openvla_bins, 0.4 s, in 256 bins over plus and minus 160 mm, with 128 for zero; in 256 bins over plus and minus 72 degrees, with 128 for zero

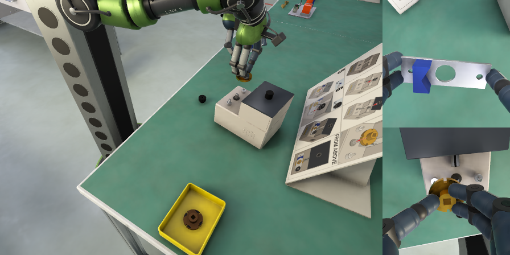R 147 -155 617, 4 67 74, -68 56 -48, 10, tips 0 -16 144, 12 11 146, -12 13 146. L 196 -266 771, 47 81 34, -85 53 -9, 90, tips 0 53 146, 12 -54 147, -12 -54 147. Base. Camera 522, 0 -67 -74

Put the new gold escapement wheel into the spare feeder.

124 145 141 128 127 129 0 128 128 128 128 128 128 128 128 128 128 128 128 128 128 128 151 128 128 128 128 128 128 128 128 128 128 128 128
